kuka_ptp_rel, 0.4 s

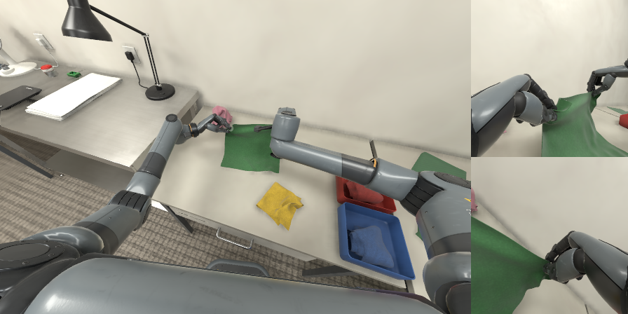R joints 52 48 -68 104 6 -77 83, 664 -135 962, 34 -20 -92, 92 -12 37, 0, tips 19 46 121, 24 57 125, 6 44 123, -14 43 56. L joints 29 20 -2 68 106 -58 -35, 670 102 922, 0 -90 -43, -81 25 -52, 0, tips 16 -38 125, 24 -52 125, 6 -49 124, -14 -43 56. Torso joints 670. Base. Head 6 52. Camera 125 8 1418, 61 6 -79, 10 -99 0

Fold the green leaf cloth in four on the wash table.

R: PTP_REL {A1 -1.85, A2 -1.87, A3 -1.95, A4 -7.31, A5 -6.20, A6 9.30, A7 2.05}
L: PTP_REL {A1 5.36, A2 -1.54, A3 -0.73, A4 -10.02, A5 -3.35, A6 0.90, A7 -9.81}
